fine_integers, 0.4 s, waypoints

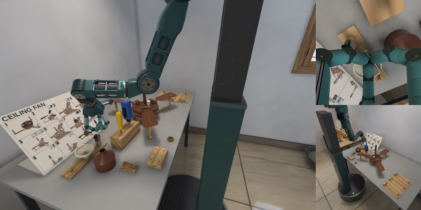R 435 135 847, -8 -1 -100, -52 85 4, 4, tips 0 -9 135, 11 6 136, -7 4 136. Base. Camera -65 596 1249, 34 -85 -41, -93 -36 -3
43538,13509,84713,8333,-29442,-264,387,0,-928,13519,1112,642,13566,-744,430,13570,0,0,0

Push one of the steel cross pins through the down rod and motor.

51046,1059,86988,7968,-28636,-16,0,0,-278,12946,-193,-161,12667,325,-152,12585,1,-3,2
